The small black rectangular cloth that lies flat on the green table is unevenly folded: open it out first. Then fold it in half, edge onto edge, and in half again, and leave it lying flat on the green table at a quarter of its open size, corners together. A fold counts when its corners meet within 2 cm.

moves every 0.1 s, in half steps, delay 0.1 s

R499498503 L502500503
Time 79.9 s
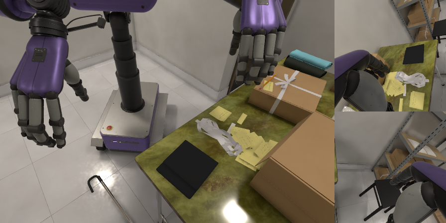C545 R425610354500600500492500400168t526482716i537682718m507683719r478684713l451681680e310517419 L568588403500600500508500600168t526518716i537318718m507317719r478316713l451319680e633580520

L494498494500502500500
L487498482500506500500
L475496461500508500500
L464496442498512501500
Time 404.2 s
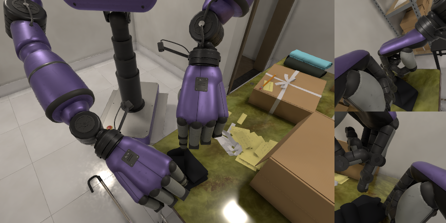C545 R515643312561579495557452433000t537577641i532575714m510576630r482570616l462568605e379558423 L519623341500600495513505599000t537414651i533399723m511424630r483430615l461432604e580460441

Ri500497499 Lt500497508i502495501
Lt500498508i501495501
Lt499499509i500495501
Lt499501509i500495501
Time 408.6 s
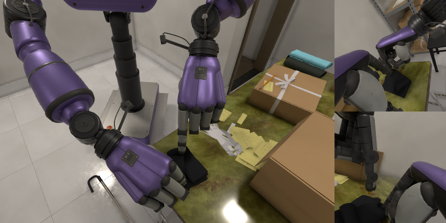C545 R515642312561579495557452433000t537577640i532572713m510576630r482570616l462568605e379558423 L520624355500600494513505599082t532485721i537330722m511424630r483430615l462432604e600471451

Ri500501500 Lt502487499i501512502
Lt501492499i500512501
Lt500493499i499512501
Lt501494499i499512501
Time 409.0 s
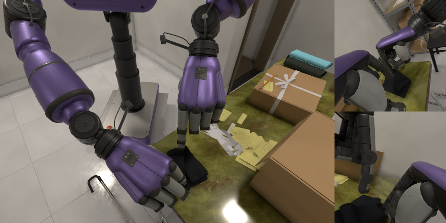C545 R515643312561579495557452433000t537577640i532572713m510576630r482570616l462568605e379558423 L520624355500600494513505599052t535464720i539347724m511424630r483430615l462432604e600471451

Lt501494498i499512500
Ri500499500 Lt501495499i500512500
Li499510499
Ri500498500 L500500488t500499500i500509499e488520472
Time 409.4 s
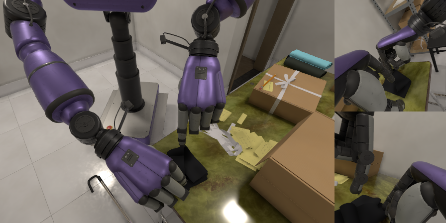C545 R515643312561579495557452433000t537577640i532572713m510576630r482570616l462568605e379558423 L520624355500600494513505599036t536456718i538362724m511424630r483430615l462432604e600471451

L499504475e492532467
Ri500499499 L496508458i500506499e475526454
L495508447i500505499
Ri499500500 L493506453i500504499
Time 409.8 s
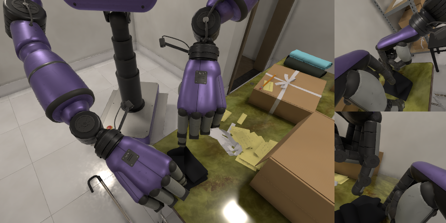C545 R515642312560579495557452433000t537577641i532572714m510576630r482570616l462568605e379558423 L520625350500600495513505599031t536455718i537372723m511424630r483430615l462432604e600475448

Ri499501500 L497504467i500504499e481526465
L500498484e495532475
Li500503499
Li500503499
